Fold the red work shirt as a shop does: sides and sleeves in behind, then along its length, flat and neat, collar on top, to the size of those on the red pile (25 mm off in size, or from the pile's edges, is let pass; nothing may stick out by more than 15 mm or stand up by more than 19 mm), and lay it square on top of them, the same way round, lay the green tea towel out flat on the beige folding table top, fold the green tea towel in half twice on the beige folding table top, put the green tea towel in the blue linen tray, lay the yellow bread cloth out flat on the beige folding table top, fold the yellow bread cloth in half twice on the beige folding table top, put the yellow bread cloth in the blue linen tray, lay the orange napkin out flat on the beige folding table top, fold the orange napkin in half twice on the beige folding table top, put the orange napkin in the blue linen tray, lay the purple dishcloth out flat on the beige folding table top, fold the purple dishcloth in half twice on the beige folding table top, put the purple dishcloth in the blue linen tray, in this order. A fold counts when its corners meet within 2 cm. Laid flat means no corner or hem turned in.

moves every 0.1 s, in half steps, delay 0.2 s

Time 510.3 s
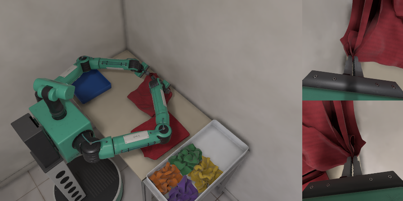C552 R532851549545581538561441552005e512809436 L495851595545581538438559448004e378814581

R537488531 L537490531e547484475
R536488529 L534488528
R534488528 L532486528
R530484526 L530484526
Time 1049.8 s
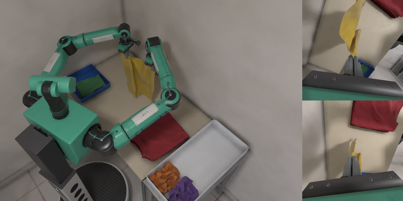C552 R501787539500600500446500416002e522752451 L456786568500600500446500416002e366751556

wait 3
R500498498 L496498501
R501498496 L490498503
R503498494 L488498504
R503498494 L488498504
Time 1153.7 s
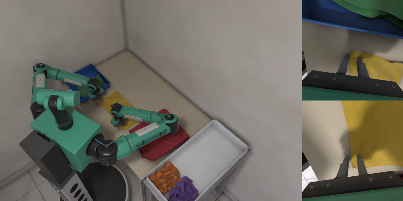C552 R443882489502600502577498564023e525810450 L396882545503600501577497564024e304811558

R500506498 L500506498
R502506498 L500506498
hold
hold
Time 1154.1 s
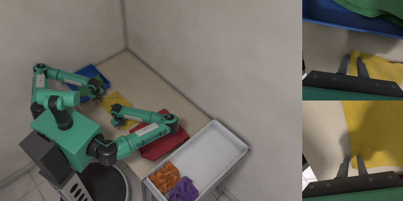C552 R443883489502600502577497564023e525810450 L396883545503600501577497564024e304811558

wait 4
R500506498500500500500
R500504498500500498500 L500504498501500504500
R502504498500500498497 L500504498501500504497
R502504500500500500507 L502504500
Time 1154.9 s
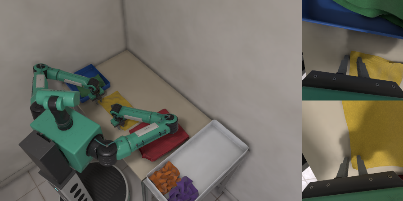C552 R443883489503600502577497564023e524810451 L396883545502600502577497564024e305811558

R502504500500500500496 L502504500498500500496
R504506499
R504504499500500500497 L502506502500500500497
R504504501
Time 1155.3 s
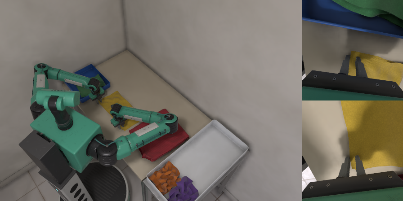C552 R443883489503600502577496564016e524810451 L396883546502600502577497564017e305811558

R504506501502500498496 L502504502500500500496
R504506501 L502504502
R504504501502500498497 L505506503502500500496
R506504501502500498500 L505506503502500498500
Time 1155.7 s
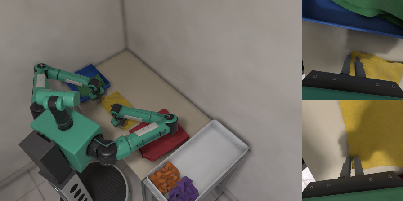C552 R443883490504600503576495564011e524810451 L397883546502600502577497564012e305811559

R506506501502500498497 L502506502502500498497
R504504501503500495500 L502504502502498498500
R502504500503500495500 L502508502504498497500
R502506500503500495500 L500506500505500495500
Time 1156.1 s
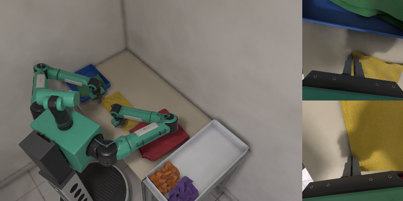C552 R444883490506600505576493564002e524809451 L398882547504600503577495564007e305811558

hold
L500506498502500498500
R502504500
hold
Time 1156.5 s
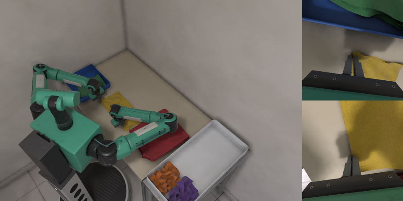C552 R444883490508599506576490564002e524809452 L398882547507600506576491564006e304811558

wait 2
R500502498500500502500 L500504498498500502500
R500500498499500504500 L500502498499500504500
R502496500495500507500 L502498500495500507500
R502490500493500509500 L502492500493500509490
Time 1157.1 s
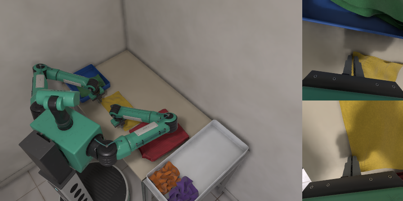C552 R444883490508599506576490564002e524809452 L398882547507600506576491564006e304811558

R502484502493500509500 L502488500493500509500
R504482501493500509500 L502486500493500509500
R504482501 L502486502
R504482501 L505482503
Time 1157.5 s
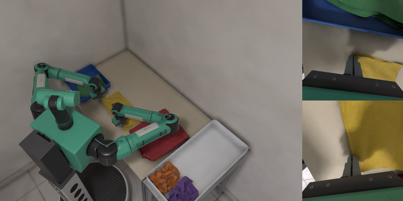C552 R445881491501600501577498564002e526808449 L398880547501600501576498564002e307810559

R504482501 L505482503
R504482501 L504482501
R506484501 L504484501
R504488501 L506486501
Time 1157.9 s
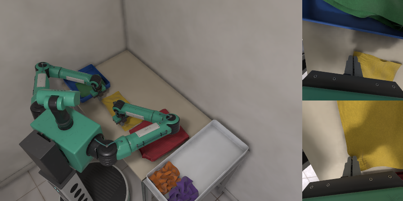C552 R446878492500600500577500564002e526807448 L399877548500600500576500565002e308809560

R502492500 L504488499
R502494500 L502492500
hold
hold
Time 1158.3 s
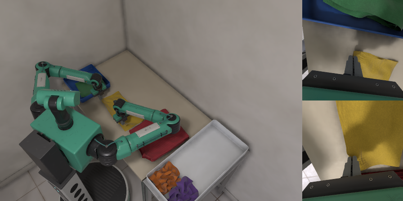C552 R447875492500600500577500564002e527805447 L400874549500600500576500564002e309808560

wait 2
R502494500 L502494500
R504490501 L506488501
R509480505 L511480507
R513472508 L516474514
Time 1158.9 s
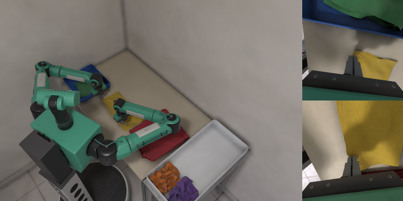C552 R447874492500600500577500564002e527805447 L400874549500600500576500564002e309808560

R520464511 L521466519
R522460515 L525460521
R524458517e507472491 L529458522
R524460517 L527460523
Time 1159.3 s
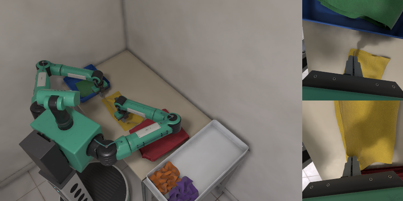C552 R450868495500600500577500564002e528800445 L404868553500600500576500565002e313805561

R527462519 L530462524
R529464520 L530462524
R531462522 L532464524
R531464522 L532466524
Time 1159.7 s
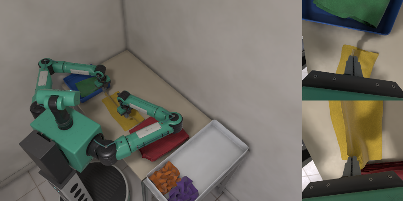C552 R455861499500600500577500564002e529796443 L409861557500600500576500564002e317802562

R531466522 L532466524e539480507
R531468522 L534468526
R534472524 L536470525
R536476525 L536476525
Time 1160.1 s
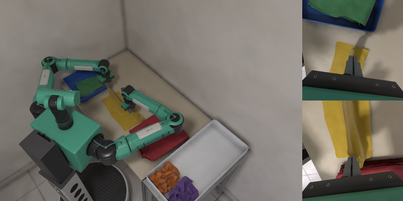C552 R462854504500600500577500564002e530793441 L416854563500600500576501564002e323799563

R538478525 L538480527
R538482525 L540482529
R538486527 L540484529
R538488527 L541486531
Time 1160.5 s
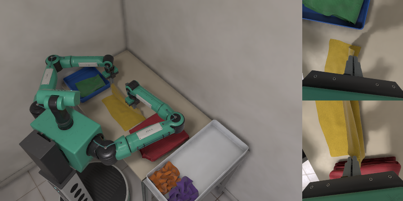C552 R470848510500600500576500564002e531791439 L425849569500600500576501564002e333796564

R534490524e498492502 L536490527
R529490518 L529490522
R520492513 L520492513
R511494507 L511494509
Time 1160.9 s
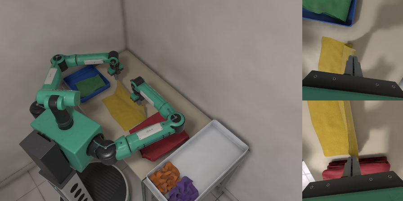C552 R478846516500600500577500564002e531789439 L433846576500600500576501564002e342795564

R505496503
L500498500
hold
hold
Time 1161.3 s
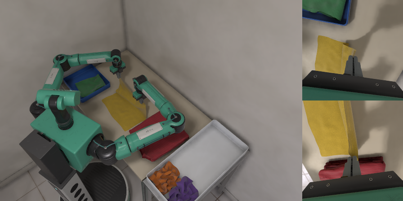C552 R480845517500600500577500564002e531789439 L436845578500600500576500564002e344795563

hold
hold
hold
L498500498
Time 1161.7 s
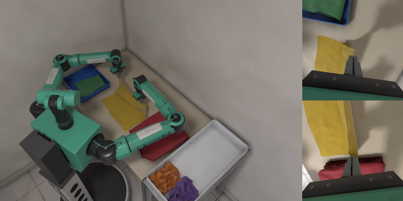C552 R480845517500600500577500564002e531789439 L436846578500600500576500564002e344795563

hold
L498498498
hold
R497498496 L498496498
R495492495 L495492497
R491486491 L491486491
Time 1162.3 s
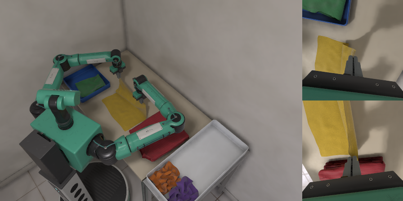C552 R480845517500600500577500564002e531789439 L436846578500600500576500564002e344795563

R482474484 L482476484
R475464477 L475466477
R468456472 L468456472
R463452469 L464450471
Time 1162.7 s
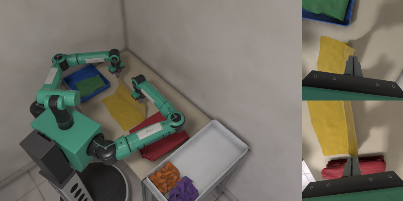C552 R477841515500600500577500564002e531787438 L433841575500600500576500564002e340793564

R461448467 L461448469
R463448467 L461446467
R463446467 L461446467
R463446467 L461446467
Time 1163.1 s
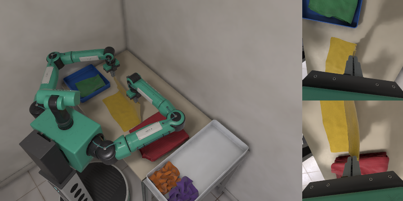C552 R471832509500600501577500564002e531783438 L426832570500600500576500564002e334790563

R463448469 L463448469
R463448469e490466503 L465448468e477472495
R463446467 L463446469
R463448465 L463448467
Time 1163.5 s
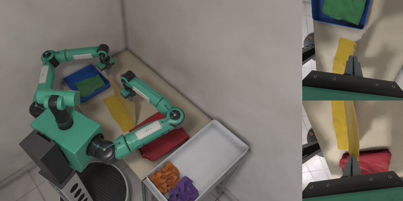C552 R463821503500600501577500564002e529777438 L418822563500600500576500564002e328785563

R465454468 L468452470e479470491
R472462475 L473460477e480460489
R481472482 L479470483
R488482487 L486480488
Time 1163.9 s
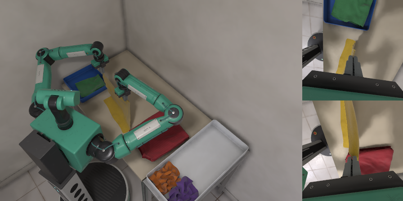C552 R456811497500600501577500564002e527770438 L411811557500600500576500564002e322779561

R493492493 L493492493
hold
hold
hold
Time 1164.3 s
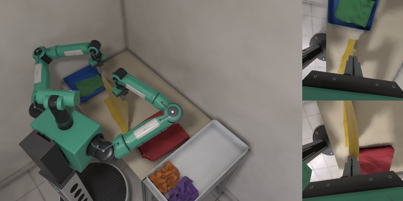C552 R453808495500600500577500564002e526767439 L409808556500600500576500564002e319775560

hold
hold
hold
hold
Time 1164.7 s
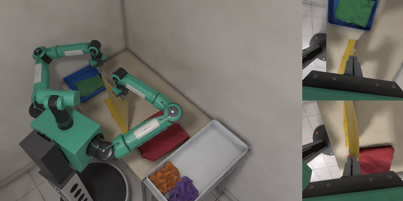C552 R453808495500600500577500564002e526767439 L409808556500600500576500564002e319775560

hold
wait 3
R502502500 L502502500
R506506503 L506506503
R513514508 L513514508
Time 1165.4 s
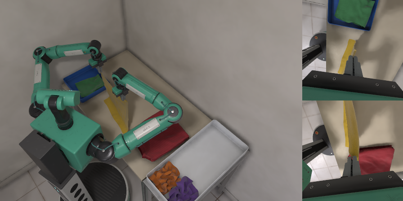C552 R453808495500600500577500564002e526767439 L409808556500600500576500564002e319775560

R520522513 L518522514
R527532519 L525532519
R529536522 L529536522
R532538524 L532536524
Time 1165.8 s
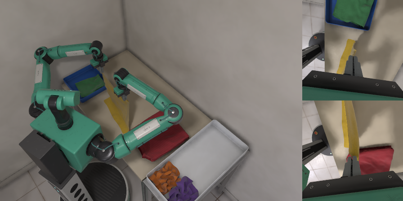C552 R456811497500600500577500564002e527770439 L411811557500600500576500564002e321776560

R532538524 L530536526
R532538524e506520497 L530536524e531510504
R532536524 L530538524
R532534524 L532534524
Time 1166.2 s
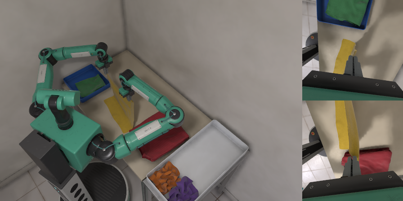C552 R463820503500600500577500564002e529776438 L419820564499600500576501564002e328780562

R532534524 L534534524
R532534526 L532532526
R532534526 L532534526
R532534526 L532532526
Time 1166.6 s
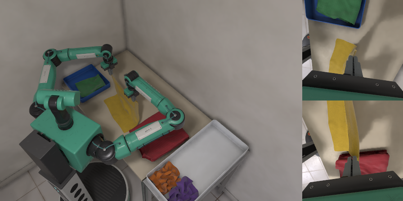C552 R469827508500600500577500564002e530779438 L425827569500600500576501565002e332783563

R532532526 L534532526
R532532526 L534532528
R532532526 L534532528
R532532526 L532532526
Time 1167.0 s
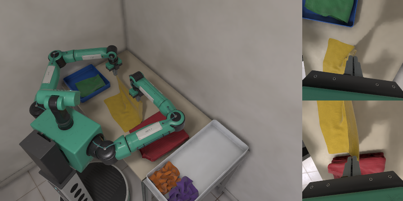C552 R477835515500600500577500564002e531785438 L433835575499600500576501564002e342787563

R530530526 L532530526
R527526523 L530526524
R523522519 L525522519
R516514512 L516516512
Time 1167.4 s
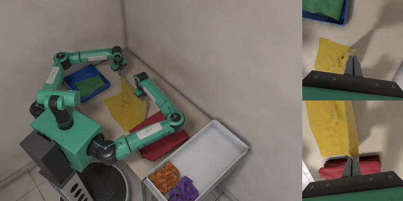C552 R483841520500600500576500564002e531788439 L439842581499600500576501564002e348790563

R509508507 L509508507
L502502502
hold
hold
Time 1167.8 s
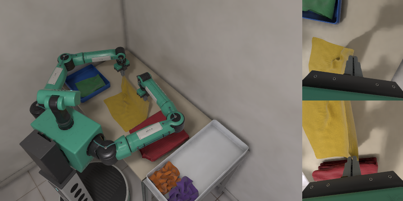C552 R487845523500600500577500564002e530790440 L443846584500600500576500564002e353792562

hold
hold
R502500502 L502500500
R505504505 L505504503
R512510511 L507508509
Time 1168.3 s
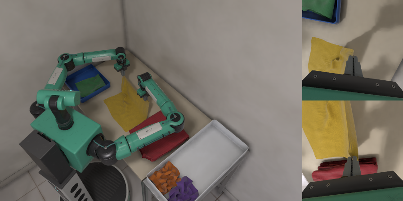C552 R487845523500600500577500564002e530790440 L444846584500600500576500564002e353792562

R516514516 L510512515
R521516521 L515516518
R524518525 L517520520
R526520527 L519520520
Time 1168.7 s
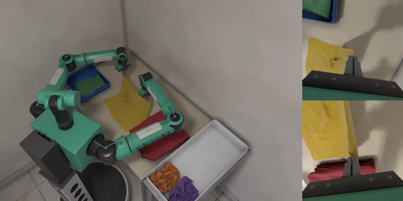C552 R491848527500600500576500564002e530792442 L446849587500600500576500565002e356793561

R526522527 L519520522
R526520527e489506522 L519520522
R524518527 L519520524
R524516529 L519518524
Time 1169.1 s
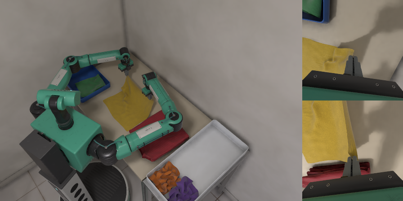C552 R497853533499600500577501564002e528794445 L450854592499600500576501565002e363796560

R526518529 L522516525
R526516529 L522516525
R526516529 L522516525
R524514527 L519514524
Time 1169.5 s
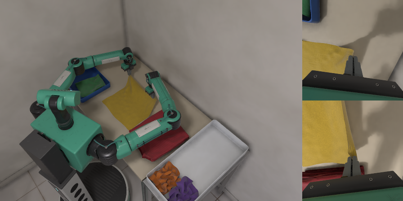C552 R502857539500600500577500564002e527795448 L455857597500600500576501564002e369798558

R517512522 L515510518
R510506515 L510504513
R505502507 L505502507
hold
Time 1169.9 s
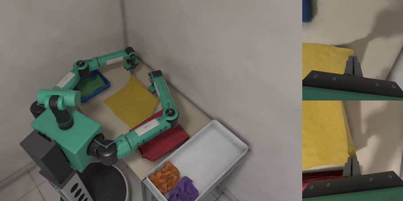C552 R506860544500600500577500564002e524797452 L459860602500600500576501564002e377800554

R500498500
hold
hold
hold
hold
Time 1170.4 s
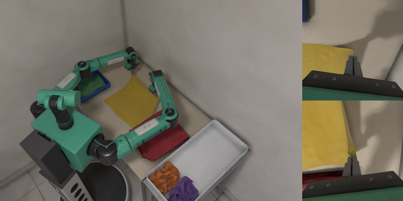C552 R507860545500600500577500564002e524798453 L459861603500600500576500564002e380800553

R498498498
R496498499 L497496496
hold
hold
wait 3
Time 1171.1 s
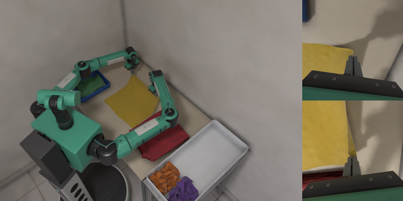C552 R507860545500600500577500564002e524798453 L459860603500600500576500564002e380800553

hold
R497494494 L493494493
R492490489 L490490489
R487482482 L483482480
R483476476 L478476471
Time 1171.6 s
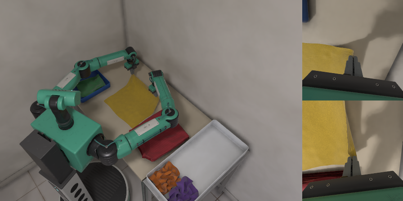C552 R506860544500600500577500564002e524797452 L459860602500600500576500565002e378800554

R480468468 L471470466
R477466465 L469468462
R475468463 L468468460
R473472461 L466470458
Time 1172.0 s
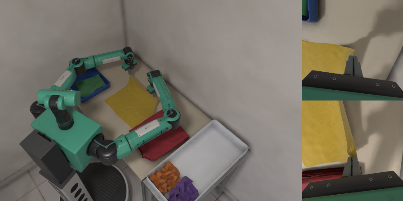C552 R503855539500600500577500564002e526795449 L455855597500600501576500564002e370798557

R471474462 L464474456
R470476460 L462478455
R466480460 L462480455
R464484460 L462482457498500502500
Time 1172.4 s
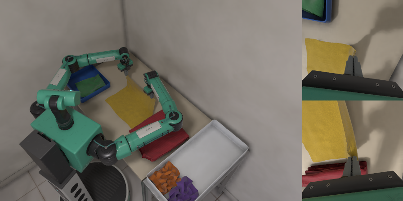C552 R498849532500600501577500564002e529793444 L448850588500600501576500564002e359794561

R464488460498500500500 L462488457e462488505
R464492460 L462494457
R464500458495498497500 L460500457500498500500
R462506457493496495500 L460506457498496500500
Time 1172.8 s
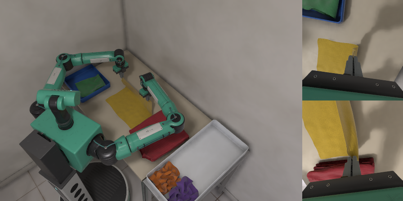C552 R490847524500600500577500564002e531791440 L440847579499600500576500564002e349792563

R460512457491494493500e495494509 L460510455498496500500
R462514459491496493500 L460514457500496500500
R462518459491496493500 L460518457500496500500
R464520460491496495500 L460522459498496500500
